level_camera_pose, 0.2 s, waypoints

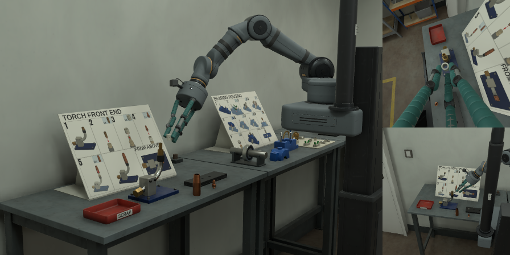R -64 268 1594, -40 76 -51, -92 -30 27, 23. Base. Camera 1306, 0 15 99, 100 0 0
R484567649460576449408470527023 B500500500

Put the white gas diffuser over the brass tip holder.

R483566648459576449409468525000
